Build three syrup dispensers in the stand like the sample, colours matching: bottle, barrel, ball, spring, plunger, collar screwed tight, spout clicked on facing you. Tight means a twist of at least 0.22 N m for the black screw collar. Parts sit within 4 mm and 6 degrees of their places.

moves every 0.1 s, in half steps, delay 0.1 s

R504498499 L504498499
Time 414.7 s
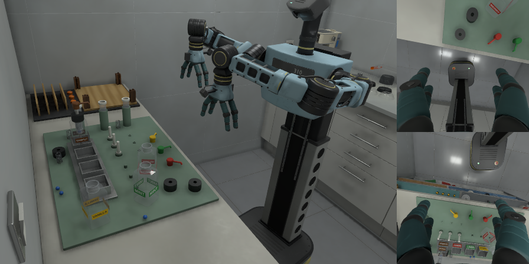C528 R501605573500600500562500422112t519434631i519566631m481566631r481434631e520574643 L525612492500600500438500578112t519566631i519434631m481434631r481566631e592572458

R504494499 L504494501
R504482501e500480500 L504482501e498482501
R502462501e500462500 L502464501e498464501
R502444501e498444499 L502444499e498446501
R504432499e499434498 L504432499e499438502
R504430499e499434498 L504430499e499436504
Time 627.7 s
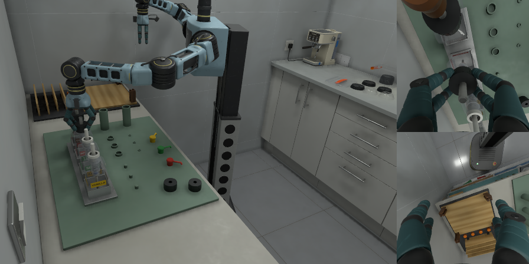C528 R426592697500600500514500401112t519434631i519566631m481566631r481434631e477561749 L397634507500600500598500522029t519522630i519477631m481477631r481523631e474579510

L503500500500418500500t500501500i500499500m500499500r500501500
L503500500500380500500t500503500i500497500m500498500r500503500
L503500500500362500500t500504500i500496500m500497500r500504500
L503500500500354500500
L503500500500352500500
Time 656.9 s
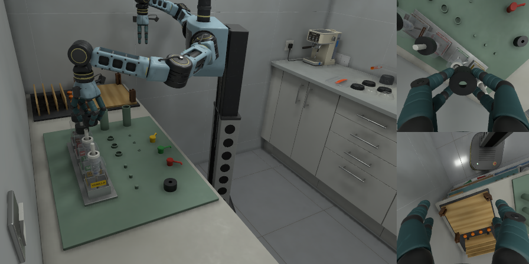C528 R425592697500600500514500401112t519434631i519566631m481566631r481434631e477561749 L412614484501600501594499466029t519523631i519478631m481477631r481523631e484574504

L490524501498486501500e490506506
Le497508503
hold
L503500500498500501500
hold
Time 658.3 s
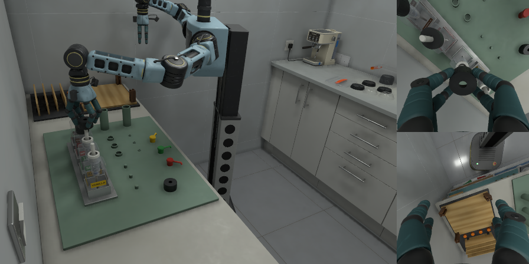C528 R426592697500600500514500401112t519434631i519566631m481566631r481434631e477561749 L410617484500600500596500472029t519523631i519478631m481477631r481523631e483575505

hold
L503500500
L500504500501500502500
L500506500501498502500
L500510500501494502500
L501512502500492500500
L501512502500490500500
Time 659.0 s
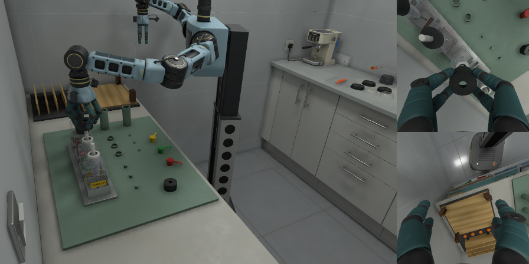C528 R426592697500600500514500401112t519434631i519566631m481566631r481434631e477561749 L410618484500600500596500474029t519523631i519478631m481477631r481523631e483576505

L501512502500488500500
L503512500500488500500
L503512500500488500500
L504514502500490500500
L504514502500490500500
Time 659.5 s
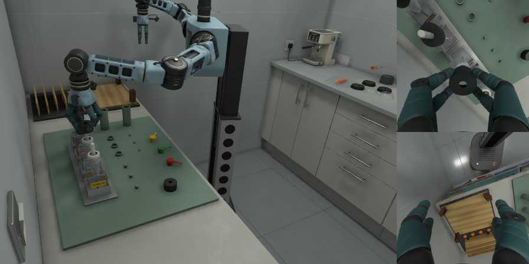C528 R426592697500600500514500401112t519434631i519566631m481566631r481434631e477561749 L410621484500600500598500481029t519523631i519478631m481477631r481523631e483577505

L501514502500490500500
L501512502500488500500
L501512502500488500500
L503512500498488501500
L503512500498488501500
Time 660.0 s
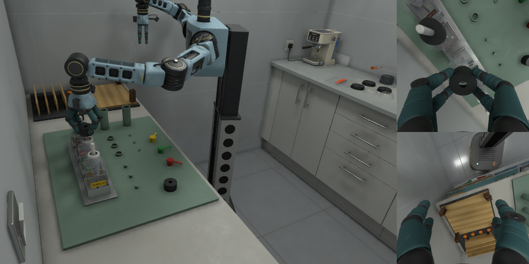C528 R426592697500600500514500401112t519434631i519566631m481566631r481434631e477561749 L410624484500600501599500489029t519523631i519478631m481477631r481523631e483578505

L503512500
L504512502501494502500
L503514503
L501514502
L501514502500500500500
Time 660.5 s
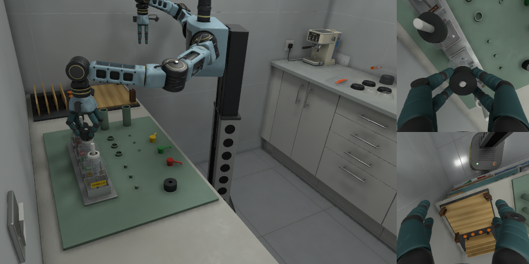C528 R426592697500600500514500401112t519434631i519566631m481566631r481434631e477561749 L410627484499600501600501494029t519523631i519478631m481477631r481523631e484579505

L503512500
L503512500
L503512500
L503512500
L503514503
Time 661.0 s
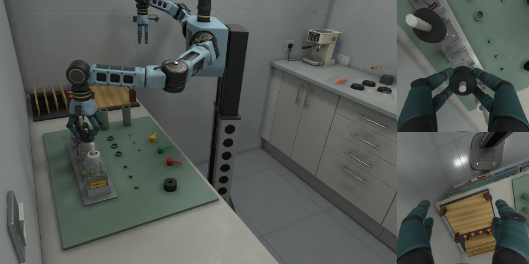C528 R426592697500600500514500401112t519434631i519566631m481566631r481434631e477561749 L410630484500600501600500494029t519523631i519478631m481477631r481523631e484580505

L503514503
L501514502
L503512500
L503512500
L503510500
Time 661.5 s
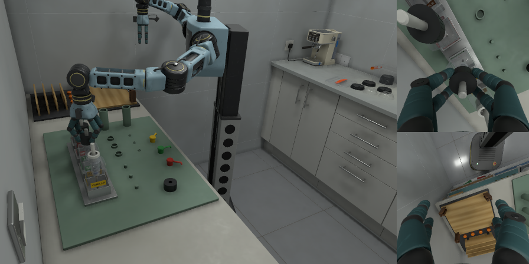C528 R426592697500600500514500401112t519434631i519566631m481566631r481434631e477561749 L410633484500600501600500494029t519523631i519478631m481477631r481523631e484580505

hold
L503498500i501511497m501512496r501488497
Li501511497m501512496r501489497
Li501511497m501512496r501489497
Li501511496m501512496r501488496
